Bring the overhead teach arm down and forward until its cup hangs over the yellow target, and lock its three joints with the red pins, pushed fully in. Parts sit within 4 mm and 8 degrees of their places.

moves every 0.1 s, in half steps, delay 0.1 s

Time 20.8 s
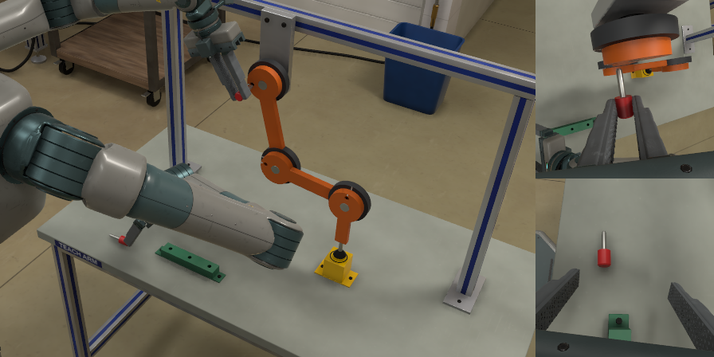C538 R425811589464589529555495584118e505736507 L490713595543590491578458454021e382673625

R432518500480478483500
R450510497485484486500
R472504499491490492500
hold
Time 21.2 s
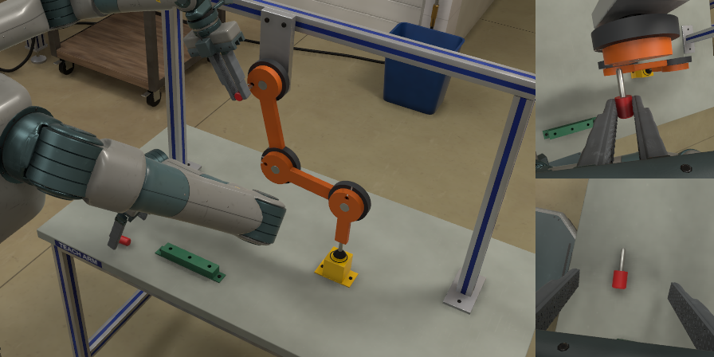C538 R416814589469594516545499589118e498738521 L490713595543590491578458454021e382673625

hold
hold
hold
hold
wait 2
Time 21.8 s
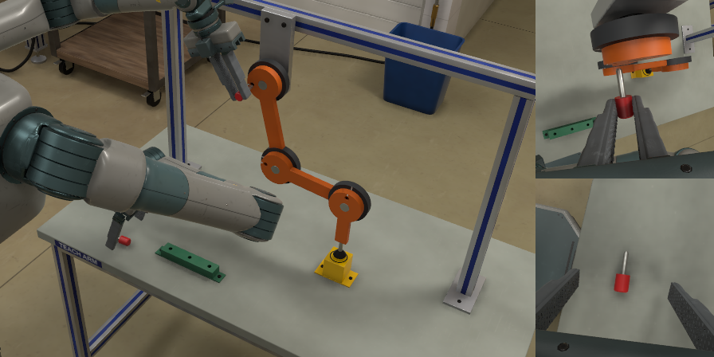C538 R415814589469594515544500590118e498738522 L490713595543590491578458454021e382673625

R497500501 L496496500
hold
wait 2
R497506498500500500460 L494498499
R498514496500500500460
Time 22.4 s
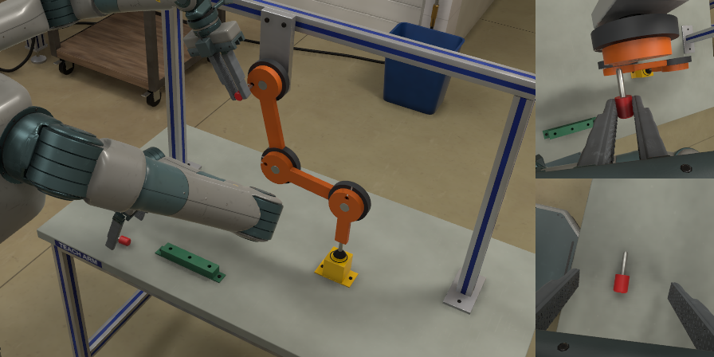C538 R415814589469594515544500590118e498738522 L490712595543590491578458454021e382673625

R497528493500502500460 L496498500
R497538493501502498462
R497538493
R498528496
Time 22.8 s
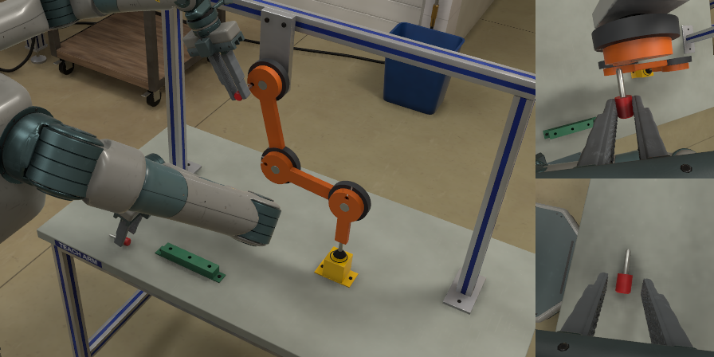C538 R415820588469594516545500589044e496741521 L490713595543590491578458454021e382673625

R497516498
hold
hold
hold
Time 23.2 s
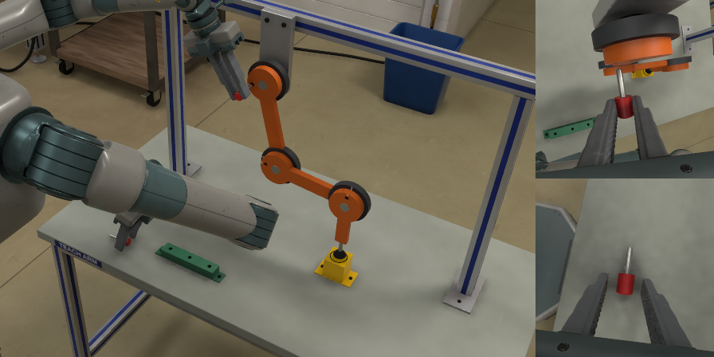C538 R415823588469594516545500589044e495742520 L490713595543590491578458454021e382673625

hold
R498498499498500499460
R498498499498500499460
R498498499500500500460
R498498499500500500479
hold
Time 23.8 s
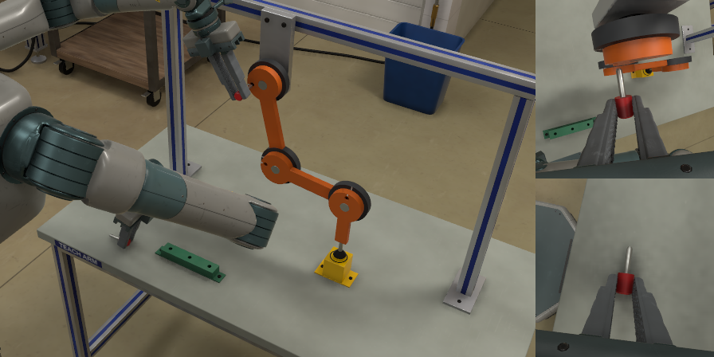C538 R415823588470594515545500589021e495742520 L490713595543590491578458454021e382673625

hold
R498488499
R498468499
R504448500499508502500
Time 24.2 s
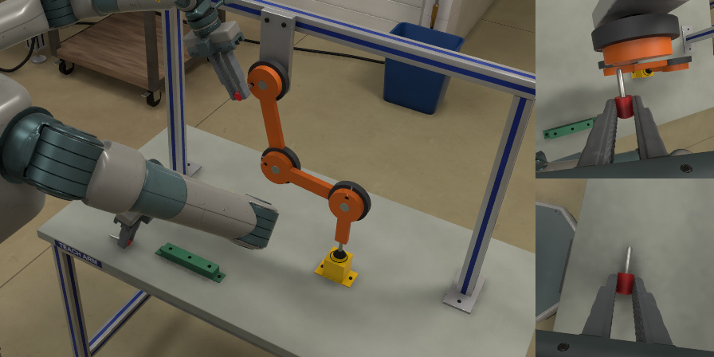C538 R415822588470594515545500589020e496742520 L490713595543590491578458454021e382673625

R514436500499518506500
R523440498496526510500
R527450495496528510500 L497498498500498500500
R523466498496522507500
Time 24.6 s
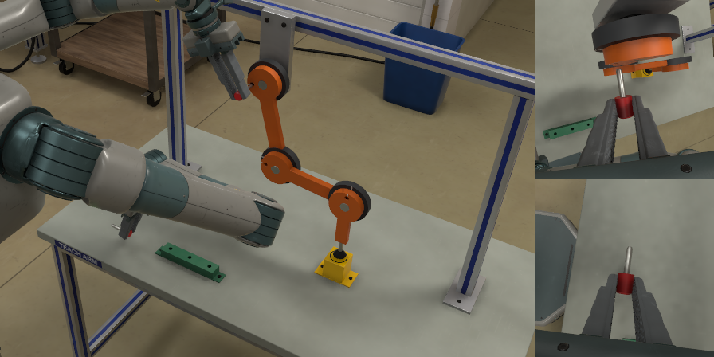C538 R418812588468593518554503584020e500738517 L490713595543590491578458454021e382673625

hold
R503492499 L496496500
hold
hold
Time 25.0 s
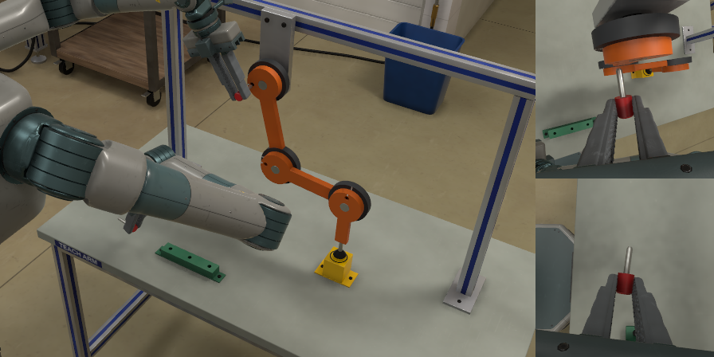C538 R420809588467593518560505580020e501737515 L490713595543590492579458455021e382673625

hold
R510490499501506503500
R527482498500510504500
R554468496496520510500
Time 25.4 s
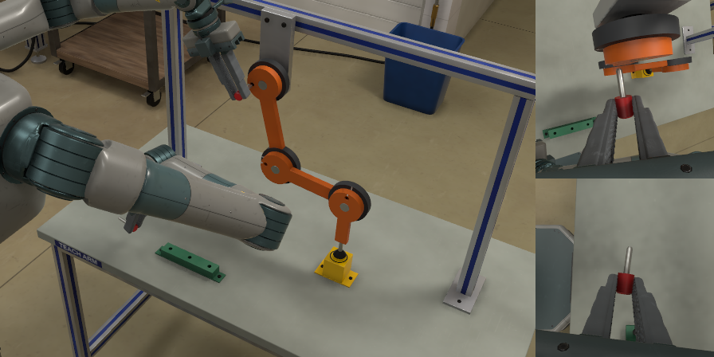C538 R422808587467592519562506578020e503736514 L490712595543590492579458455021e382673625

R578456497494528513500e546458446
R593448495493536515500e550450435
R599442493494540517500e547446428
R598440490492542516500
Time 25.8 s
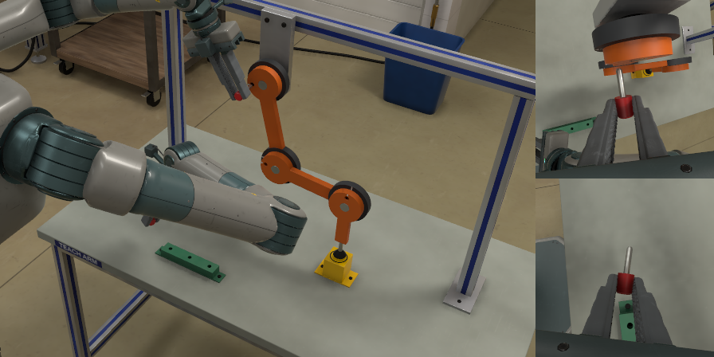C538 R435801587464590522573513567020e508731506 L490712595543590492579458455021e382673625

R598436490493544515500
R595436491493544512500
R592436492493544512500
R587438493493544512500
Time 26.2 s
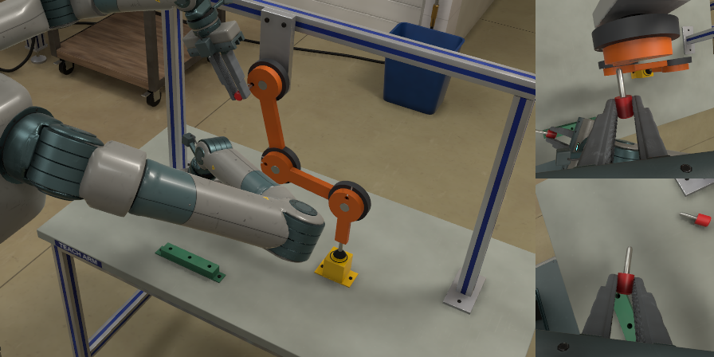C538 R454790585462588529587524543020e516720490 L490712595543590492579458455021e381673625

R584440494494544510500
R582444493494544510500
R580446493495544508500
R575448493495546508500
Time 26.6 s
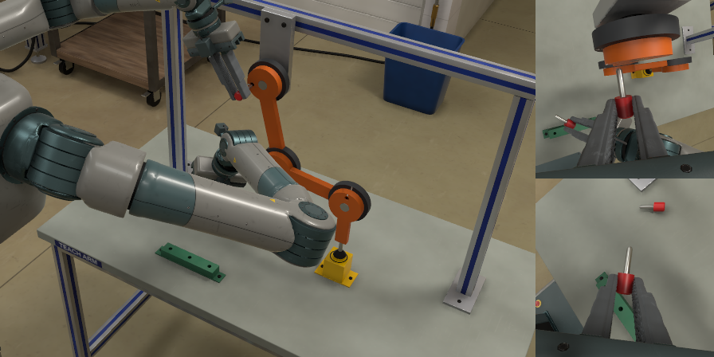C538 R469780584465587535594531517020e519713480 L490712595543590492579458455021e381673625

R569450491495546508500
R566450489496546510500
R566452489497546508500
R562454492497546508500
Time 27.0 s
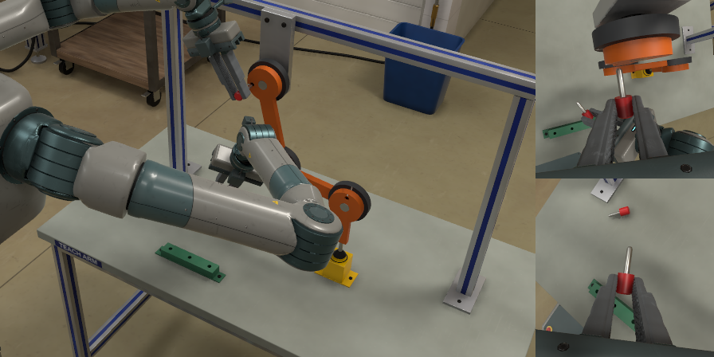C538 R481772583471586542593536491020e521707472 L490712595543590492579458455021e381673625

R558458494497544508500
R557460496497544508500
R553464498499542509500e503474476
R547468504500538507500
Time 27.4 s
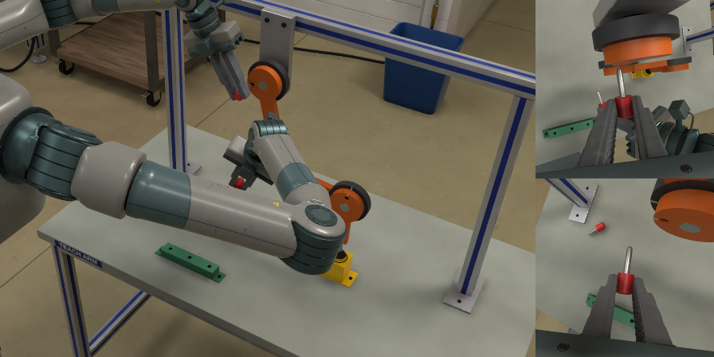C538 R491765582478585547585540467020e521702466 L490712595543590492579458455021e381673625

R539476510500530504500
R526482514501520503500
R515490514
R505494510
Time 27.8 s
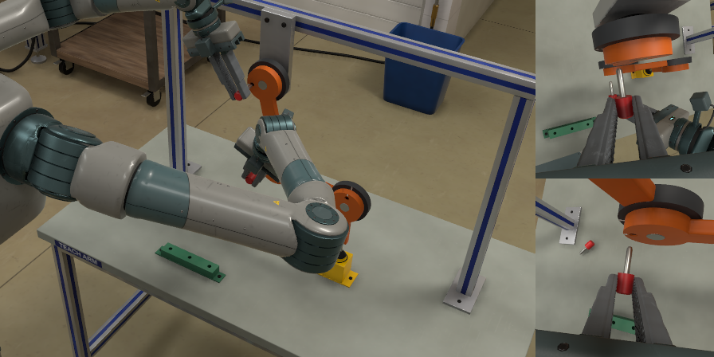C538 R497762584483585550578542455020e522701466 L490712595543590492579458455021e381673625

hold
R497496501500500500500
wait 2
R498498499
R499498502 L496500500
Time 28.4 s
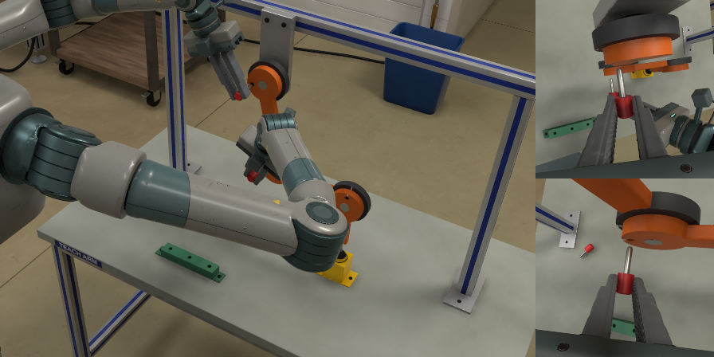C538 R497762584483585550578543455020e522701467 L490712595543590492579458455021e381673625

R501498503498500499500 L495502504498502499500
R504498509497498501500 L496502510
R508498514 L500500514
R511498521 L506498520
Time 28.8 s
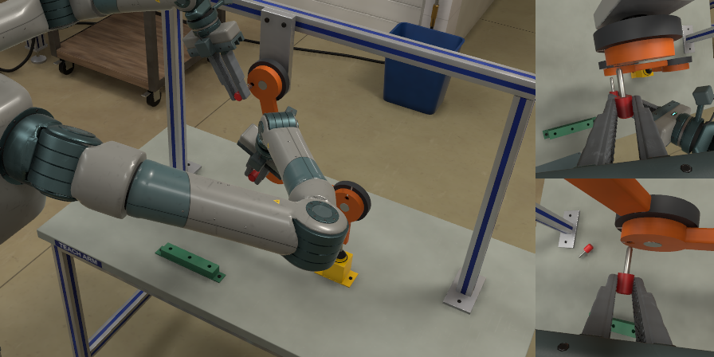C538 R498762585482585549578542455020e522701468 L490713596543590491578458454021e381673625

R512498522 L511498524
R515498526 L514496527
R516498531501502498500 L518498532
R518498532 L518498532
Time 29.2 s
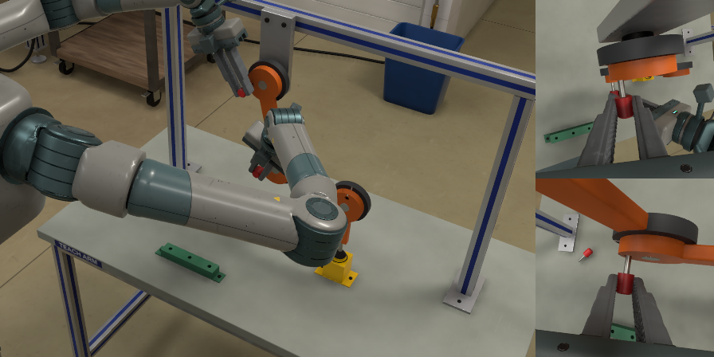C538 R501762590482585549578543455020e522703472 L492713601543590490578458454021e382673624

R514498530 L515498528
R511498521 L511498521
hold
hold
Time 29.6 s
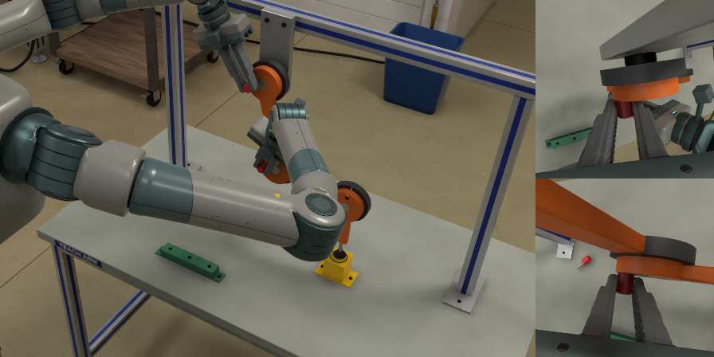C538 R503762594482586549578542454020e522704476 L495713605543590490578458454021e384673623

hold
R502500504500500500524 L501498506500500500523
hold
R499500502
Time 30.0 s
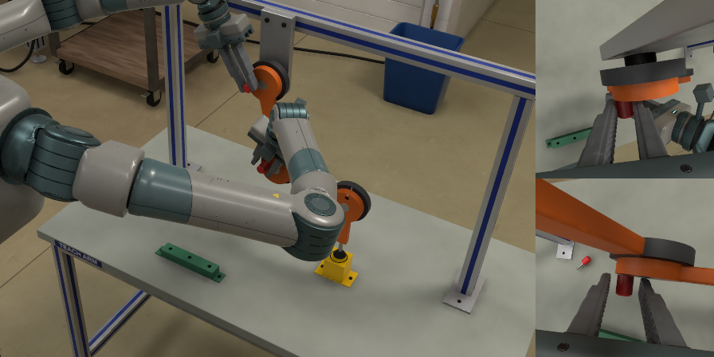C538 R504762594482586549578542454044e522704477 L494713605542590490579459454042e384673623

hold
R498498499 L502498501
R497492493
R494488482
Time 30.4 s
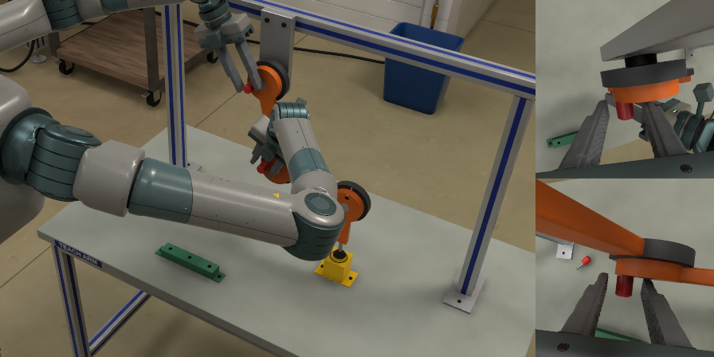C538 R504762594482585549578542454044e522704477 L495713605542590490578458454043e384673623

R482488468497504498500
R467494455492508495500
R441514454481516493500
R418536461475520491500
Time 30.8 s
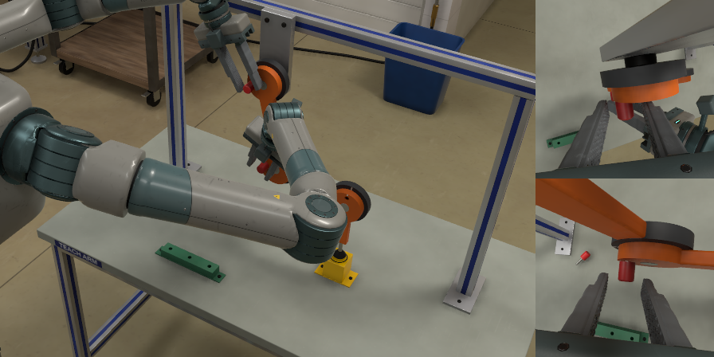C538 R499761588486588546577538449044e522702473 L495713605542590490578458454043e384673623

R401558481470522495500
R396572501469522500500e487548600
R399580526468522506500
R406582545470520510500
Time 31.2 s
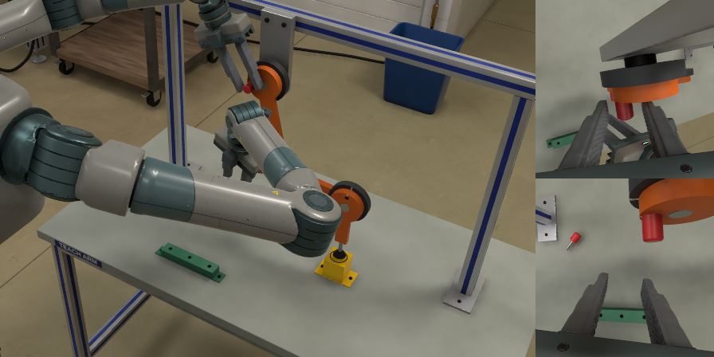C538 R483773587492595531570527434044e520710488 L495713605542590490578458454043e384673623

R415582565471518513500 L499500502501498498500
R423580574473518514500 L499498502
R431580584473518516500 L496494500
R440580588475520517500 L489488495
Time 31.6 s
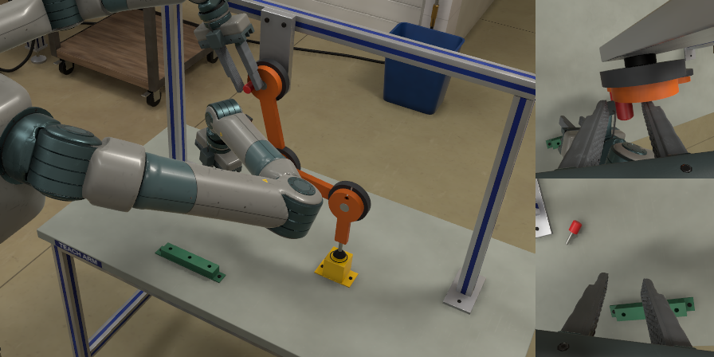C538 R469787599486598515560521422044e512720511 L495713605542590490578458454043e384673623

R449580593475522517500 L477482481
R455578595473524516500 L465480462
R461574596474526515500 L457488440
R470570597477528514500 L457496426
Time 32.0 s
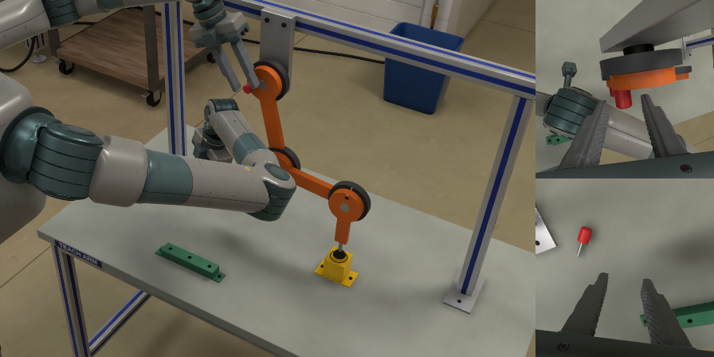C538 R462801616477597502547513412044e499728532 L491710600543590491578458454044e381672625

R479562591479528511500 L460506421
R486552583482526510500 L464510426
R489544574483524508500 L467512432
R492534559487520506500 L469510443
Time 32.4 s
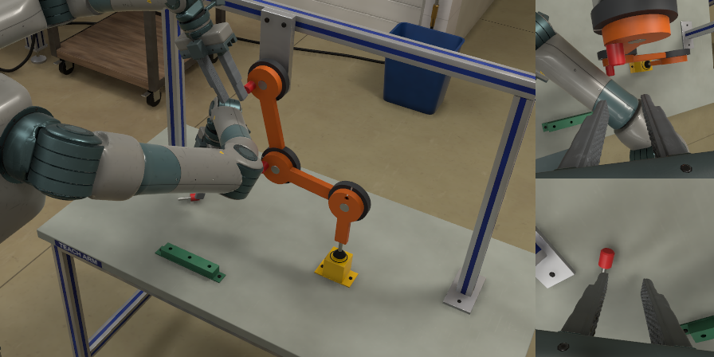C538 R459812630469595493532504405044e482729551 L485712588543590491578458454044e380672626

R491524541491514504500 L475508456
R495512523496508500500 L484504473
R498504511
R501500503501502498500
